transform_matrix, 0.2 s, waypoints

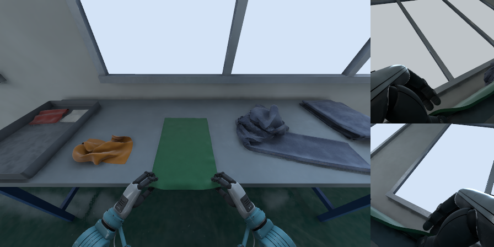R 401 -117 21, 69 55 -48, 47 17 87, 13, tips 17 31 125, 21 59 126, 4 59 126. L 400 122 20, 69 -54 -48, -47 18 -87, 20, tips 15 -29 124, 21 -62 125, 4 -64 126. Base. Head 0 40. Camera 182 0 500, 77 0 -64, 0 -100 0
right matrix: -0.553 0.472 0.686 0.401 0.821 0.168 0.546 -0.117 0.143 0.865 -0.481 0.021; gripper: 0.013; thumb: 0.017 0.031 0.125; index: 0.021 0.059 0.126; middle: 0.004 0.059 0.126
left matrix: -0.555 -0.468 0.687 0.400 -0.821 0.176 -0.543 0.122 0.134 -0.866 -0.482 0.020; gripper: 0.020; thumb: 0.015 -0.029 0.124; index: 0.021 -0.062 0.125; middle: 0.004 -0.064 0.126
base: 0.000 0.000 0.000
head: 0.000 0.699

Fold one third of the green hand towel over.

right matrix: -0.553 0.471 0.687 0.402 0.821 0.168 0.546 -0.117 0.141 0.866 -0.480 0.019; gripper: 0.000; thumb: 0.015 0.039 0.125; index: 0.021 0.052 0.126; middle: 0.004 0.053 0.126
left matrix: -0.555 -0.469 0.687 0.399 -0.821 0.176 -0.543 0.122 0.134 -0.866 -0.482 0.019; gripper: 0.010; thumb: 0.015 -0.033 0.125; index: 0.021 -0.057 0.126; middle: 0.004 -0.058 0.126
